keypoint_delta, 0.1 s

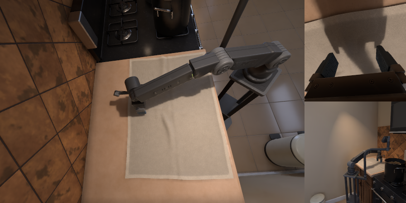R -133 662 267, 0 100 0, -6 0 100, 94. Camera 704, -11 92 38, 99 12 0

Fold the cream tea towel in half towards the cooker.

R517488484498501540503501460
